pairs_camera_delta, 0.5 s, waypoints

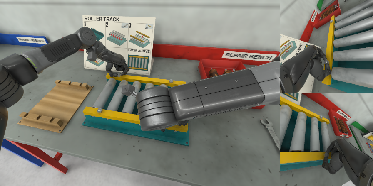R 96 106 444, 3 71 71, 68 -53 50, 5, tips 17 33 106, 18 60 108, 7 45 63, -11 43 56, -22 42 50. L -101 -84 643, 4 70 71, -96 23 -17, 5, tips 18 -33 106, 18 -60 108, 7 -45 63, -11 -42 56, -22 -42 51. Base. Camera 460, -3 -71 -71

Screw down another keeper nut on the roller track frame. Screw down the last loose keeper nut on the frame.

R: position x=-1 y=-1 z=+0 rotation rx=-0.1 ry=+0.1 rz=+0.1 grip=+2 thumb thumb_x=+0 thumb_y=-2 thumb_z=+0 index index_x=+0 index_y=+1 index_z=+0 middle middle_x=+0 middle_y=+0 middle_z=+0 ring ring_x=+0 ring_y=+0 ring_z=+0 little little_x=+1 little_y=-1 little_z=+0 | L: position x=-1 y=+0 z=+0 rotation rx=-0.4 ry=-0.1 rz=+0.1 grip=+2 thumb thumb_x=+0 thumb_y=+2 thumb_z=+0 index index_x=+0 index_y=-1 index_z=+0 middle middle_x=+0 middle_y=+1 middle_z=+0 ring ring_x=+0 ring_y=+0 ring_z=+0 little little_x=+1 little_y=+0 little_z=+0 | base forward=+0 left=+0 turn_left=+0.0
